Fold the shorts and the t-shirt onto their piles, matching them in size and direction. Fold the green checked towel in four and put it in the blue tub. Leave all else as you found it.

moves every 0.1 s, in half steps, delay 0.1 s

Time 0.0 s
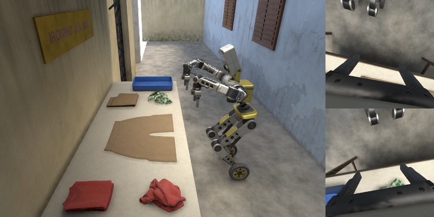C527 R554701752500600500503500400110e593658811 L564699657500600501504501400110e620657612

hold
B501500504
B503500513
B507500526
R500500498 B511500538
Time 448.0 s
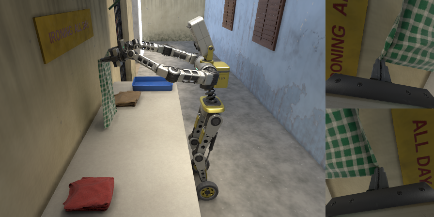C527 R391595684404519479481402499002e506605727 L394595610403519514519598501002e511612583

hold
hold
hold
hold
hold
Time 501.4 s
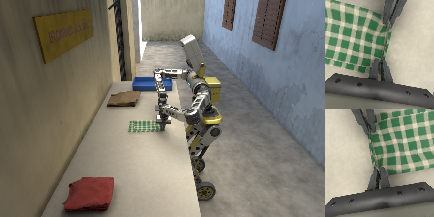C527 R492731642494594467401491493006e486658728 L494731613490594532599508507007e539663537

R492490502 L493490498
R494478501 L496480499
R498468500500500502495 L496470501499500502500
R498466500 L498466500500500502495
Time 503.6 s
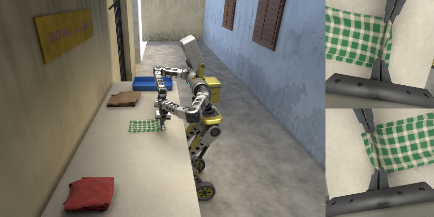C527 R491724642493594467401490493002e487653729 L494724613489594532599509507002e540661537

R511528502 L510528500e500504500
R506522501 L508522500
R504516501 L506516501
R502508500
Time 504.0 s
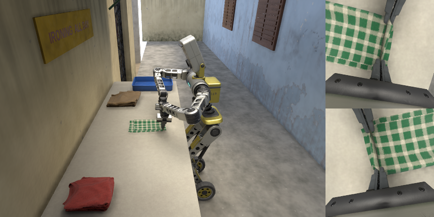C527 R493729642494594467401491493002e486656728 L496728613490594532599508507002e540662537

hold
R502504501
hold
R500504502502500500513 L500504500500500500514
hold
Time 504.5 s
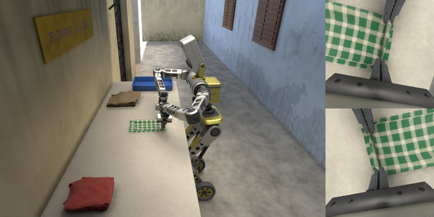C527 R493729642493594467401491493002e486656728 L496729613489594532599509507004e540663537

hold
L500500500
R500500500500500500506 L500500500500500500506
hold
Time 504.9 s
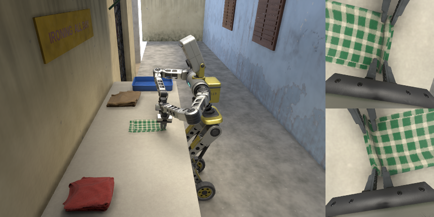C527 R493729642494594468401491493022e486656728 L496729613490594532599509507022e540663537

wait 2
R506496501500500498500 L504496501
R510492500500500498518 L510492500500500498518
R510488500500500498500 L510486500501500496500
R508484500499500496520 L506482501501500496520
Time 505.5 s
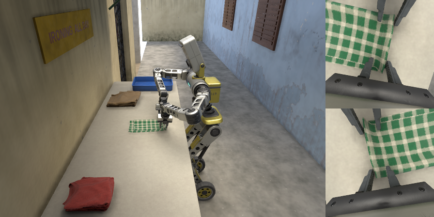C527 R495728642495594467401492493040e486656728 L497728613491594532599507507040e541662536

R498480500 L500482500
R492480500501500498508 L492482500500500498507
R490486500 L490486500
R490492500 L490492500500500498500
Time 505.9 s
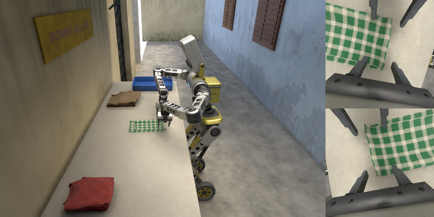C527 R494725642496594467400494493068e487654729 L497724613492594532600506507068e540661536

R494496499 L494496499
hold
hold
L500500500
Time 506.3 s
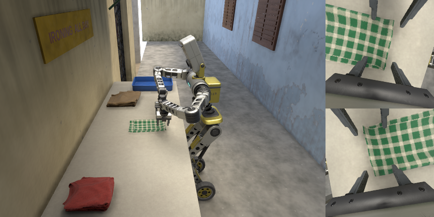C527 R493723642497595468400494493068e487653729 L495723613493595532600505507068e539661537

hold
R498504500 L500504500
R498510500500498498500 L500510500500498500500
R498514500 L500516500
R498518500500498500500 L500518500500498500500
R500522500 L500522500
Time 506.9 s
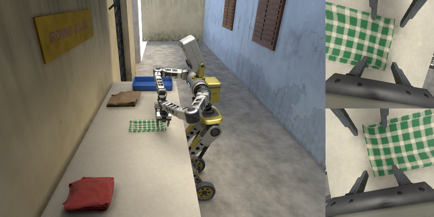C527 R493725642498595468400495492068e487655729 L495725613493595532600505508068e539661537

R500524500e499504494 L500524500
R500524500e499508494 L500522500
R500520500e498510499 L500520500
R500516500 L500516500
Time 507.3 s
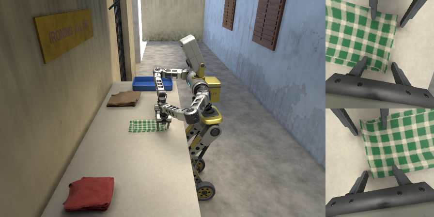C527 R493730642498595468400495492068e486657728 L495730613493595532600505509068e539663537

R498512500 L500512500
hold
hold
R496514499500500502492 L498512500500500498493
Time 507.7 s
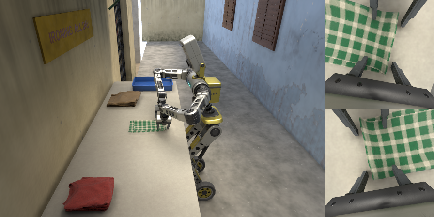C527 R493731642498594467400495491068e486657728 L495731613492594532599506509067e539664537

R494514499500500502484 L496512501500500498485
R487512499 L494512499
R488512501500502502490 L498512500501500498490
R488512501 L496512499
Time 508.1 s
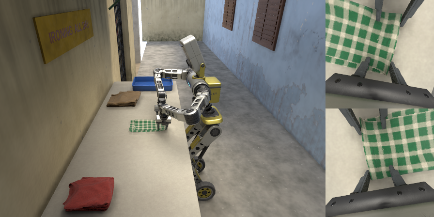C527 R492731642497594467401494491044e486658728 L494731613491594532599507509044e538664538

R492514500502500500490 L500512500501500496490
R490514500502500500490 L498512500501500496490
R494514501501500498493 L502512500501500494492
L500512500
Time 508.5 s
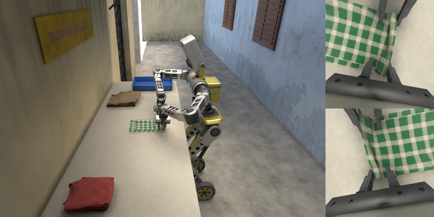C527 R490731642497594467401493491028e486658728 L493731613490594532599507509027e538664538

R496514501501502498490 L500514500499500494491
R494514501501502498490 L498514499499500496500
R498514500501500498492 L500514498499500496490
R496514501 L498514499499500496490
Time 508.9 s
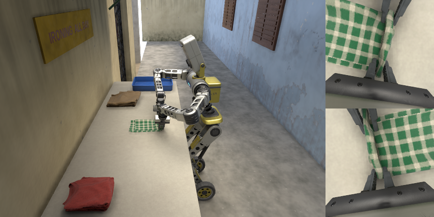C527 R489731642497594467401493491019e486658728 L492731613491594532599507509020e537664538

R494514501501500498493 L496514499501500496493
R492516502501500498493 L493514498501500496493
R490516502501500498493 L491514496500500498494
R490516502501500498493 L491514496500500498494
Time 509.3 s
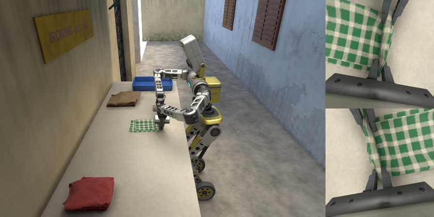C527 R489731642497594466401493491013e487658729 L492731613492594532599505509011e537664538

R492516502503502497494 L493514498500498498495
hold
hold
hold
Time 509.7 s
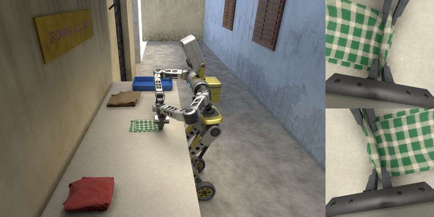C527 R488731641498594467401495491012e486658728 L491731613492594532599505509011e536664538

hold
R494510501 L495510497
R494504501 L495504497
R494494501 L495494497
R497484503 L498484499
R498474500500500502500 L500474500e501484498
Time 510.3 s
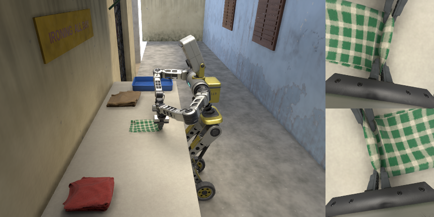C527 R488729642498595468400495491008e486657729 L491729613493594532599505509007e537663538

R500470500 L500470500499500502500e501480498
R500470500499500502500 L498470500
R498470500499500504500 L498472499500500502500
R496470499 L496470499501500504500
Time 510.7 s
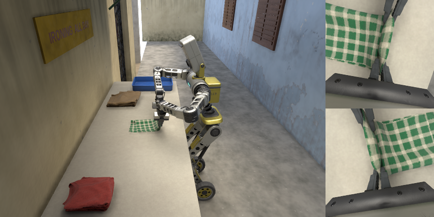C527 R488723642496594467401493491008e487653730 L490722613491594532599506509007e537660538

R496470499501500504500 L496470499499500504500
R494474501 L494474499499500504500
R494478499499500502500 L494478499
R494482499499500502500 L494482501500500502500
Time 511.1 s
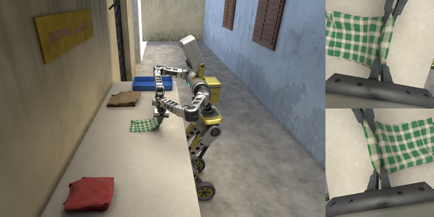C527 R487717642494594467401491491008e487650730 L489717613488594532599509509007e538659537

R496488501 L496488501
R498494500500500502500 L498494500
hold
hold
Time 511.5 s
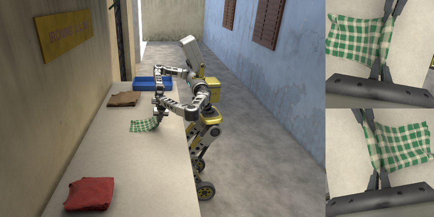C527 R486715642493594467401489491008e487649730 L489714613488594532599510509007e538658538

hold
R498492500 L498492499
R496482499 L496482499499500502500
R492470500 L492472500
R488462501499500502500 L488464501
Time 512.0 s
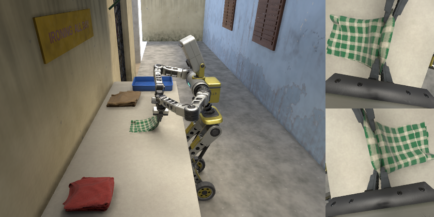C527 R485713642493594467401489491008e487648730 L488713613487594531599510509007e538657538

R486458501e505472505 L486456501500500502500
R484452500500500502500 L484452502
R484450500501500504500 L484452502499500502500
R482452502 L482452502499500504500
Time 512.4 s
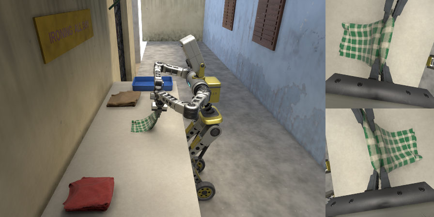C527 R482702642491594467401487491008e489641732 L485702613486594531599512509007e536653539

R480452503499500502500 L480450503
R480452503 L480450503500500502500
R481452505500500502500 L478454503500500502500
R479452505501500504500 L477454506499500504500
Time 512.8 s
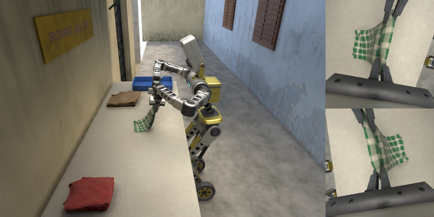C527 R478691642489594467401486491008e490637733 L480691614484594531599514509007e533650541

R477454506 L479454507
R477454508499500504500 L477454508500500502500e483476514
R478454510 L478454510501500504500
R480454511499502504500 L478454511499500504500
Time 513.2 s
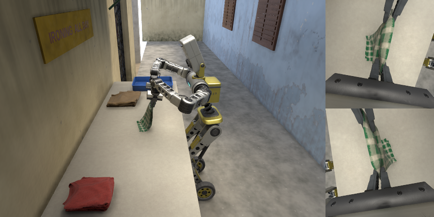C527 R473681644487593466402483491008e492633734 L475681615482593531598516509007e529645544

R483458514499502504500 L481460515499502504500
R485466516501502504500 L483466516499502504500
R489474515501502504500 L487472513499502504500
R495482512 L492480510
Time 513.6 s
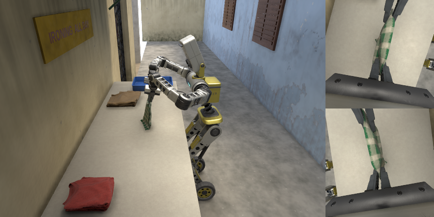C527 R469672647484593467402480493008e493630736 L471672618479593531598519508007e525641547

R498490507 L495490505500500502500
hold
hold
hold
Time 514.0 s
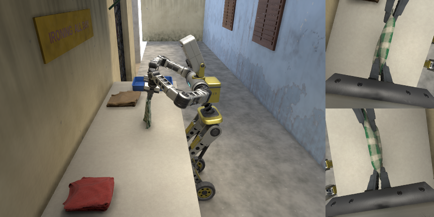C527 R469670648483593467402479493008e493630736 L470670619478593531598520507007e524641548

hold
R500494498e502488501 L500494500
R500480500e502476501 L500482500e502478500
R500466500e500466502 L502466500e502464500
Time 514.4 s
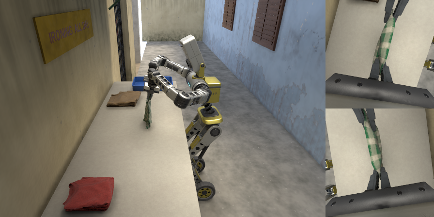C527 R468669648483593467402479493008e494627736 L470669619478593531598520508007e524639548

R500456500e500458500 L502454500e502456500
R500446500e502454500 L500446500e500452502
R500452500e502458500 L500454500e499458502
R500464500e500462502 L500464500e500464500
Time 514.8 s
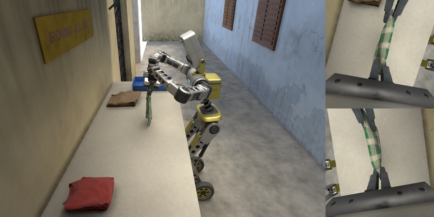C527 R468658648483593467402479493008e494618736 L471658619478593531598520508007e524629548

R500464500e500462502 L500462500e500462500
R500460500e500462502 L500460500e500460500
R500460500e500462502 L500462500e500462500
R500464500e500462502 L500464500e500462500
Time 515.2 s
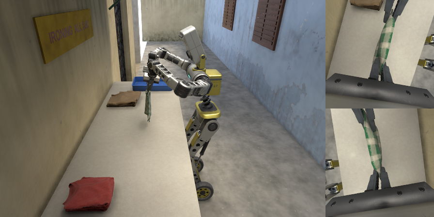C527 R468650648483593467402479493008e494609736 L471650619478593531598520508007e524620548

R500464500e500462502 L500462500e500462500
R500464500e500462502 L500462500e500462500
R500468500e499466502 L500470500e501464498
R500480500e499474502 L500482500e501472498
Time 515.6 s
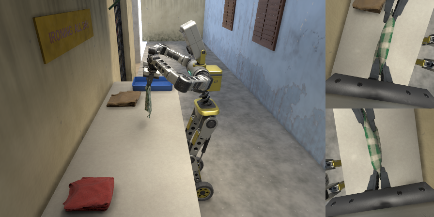C527 R468643648483593467402479493008e494603736 L471642619478593531598520508007e524614548

hold
R500500500
hold
hold
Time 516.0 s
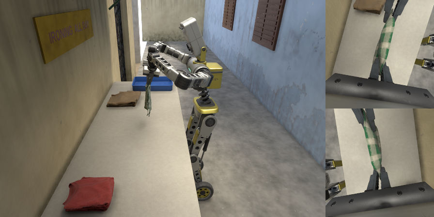C527 R468641648483593467402479493008e494600736 L471641619478593531598520508007e525610548

hold
hold
hold
hold
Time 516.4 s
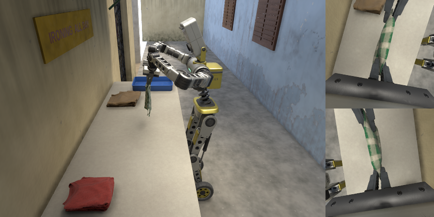C527 R468641648483593467402479493008e494600736 L471640619478593531598520508007e525610548

hold
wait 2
B495500500
B483500500
B467500500
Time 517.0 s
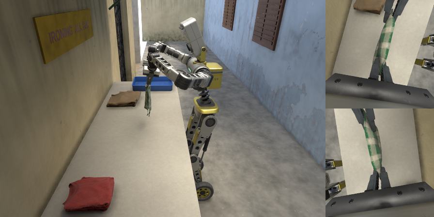C527 R469641648483593467402480493008e497600736 L472641620479593531598520508007e527610548

B457500500
B456500500
B464500500
B479500500
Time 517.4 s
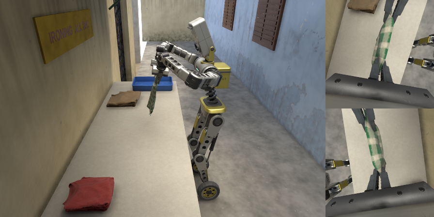C527 R488640650483593467402479493008e515600738 L491640621478593531598521507007e546610549

B494500499
B501500494
B502500487
B500500481
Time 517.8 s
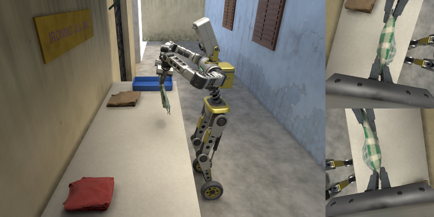C527 R491641651482593467402479494008e518600739 L492640622479593531598520506007e545610551

B499500475
B498500468
R499500502 L499500502 B497500462
B497500457
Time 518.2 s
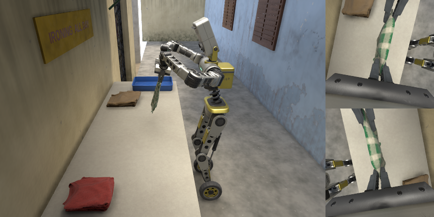C527 R491641660480593469402479502008e526600747 L490640632482593533598520498007e535610556

B497500452
B497500446
B497500441
B497500437
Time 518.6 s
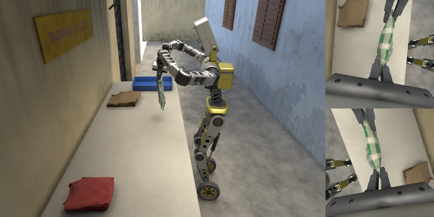C527 R492640675476593471403479515008e537600755 L488640647486593535597520485007e524610565

B496500433
B496501429
B496501426
B496500423
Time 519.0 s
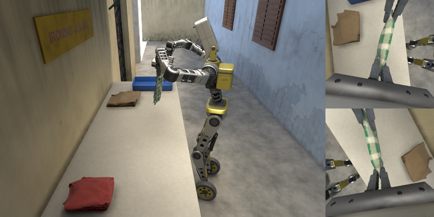C527 R500640700470593478410479538008e566600768 L489640673495593537591520463007e503610588

L500500502 B496500421
R502500501 B496500419
B496500418
B495501417
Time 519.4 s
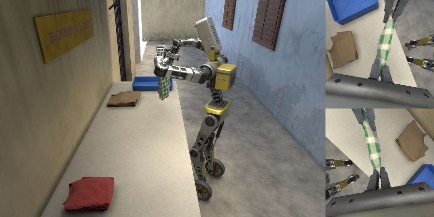C527 R512640720466593485420479556008e587600772 L495640697503593538581520444007e492610607

B495501417
B496500417
B496500418
B496500420
